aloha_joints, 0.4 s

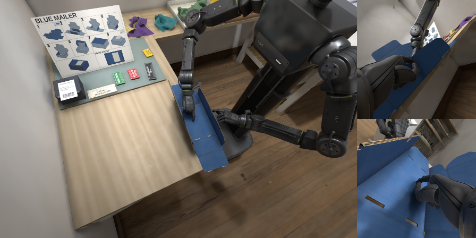R joints 49 37 -90 92 73 -27 -30, 427 -34 785, 7 9 -99, 20 98 10, 0, tips 27 65 80, 24 92 102, 4 34 53, -9 32 50, -19 31 46. L joints -10 45 -60 109 78 27 -58, 302 56 802, 52 -41 -75, -58 47 -66, 0, tips 28 -65 80, 25 -91 102, 5 -34 54, -8 -32 49, -18 -31 46. Torso joints 791. Base. Camera 752 354 1597, -28 -41 -87, -90 42 9
[-0.173, 0.778, -1.045, 1.910, 1.358, 0.464, -1.010, 0.00, 0.028, -0.065, 0.080, 0.025, -0.091, 0.102, 0.005, -0.034, 0.054, -0.008, -0.032, 0.049, -0.018, -0.031, 0.046, 0.847, 0.641, -1.575, 1.607, 1.268, -0.465, -0.530, 0.00, 0.027, 0.065, 0.080, 0.024, 0.092, 0.102, 0.004, 0.034, 0.053, -0.009, 0.032, 0.050, -0.019, 0.031, 0.046, 0.791, 0.000, 0.000, 0.000]

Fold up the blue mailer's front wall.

[-0.021, 0.770, -1.043, 1.955, 2.174, 0.360, -1.689, 0.00, 0.027, -0.065, 0.079, 0.024, -0.093, 0.102, 0.005, -0.034, 0.054, -0.008, -0.032, 0.049, -0.018, -0.031, 0.046, 0.848, 0.626, -1.586, 1.588, 1.221, -0.495, -0.495, 0.00, 0.027, 0.065, 0.080, 0.022, 0.068, 0.106, 0.004, 0.034, 0.054, -0.009, 0.031, 0.050, -0.018, 0.031, 0.046, 0.790, 0.000, 0.000, 0.000]
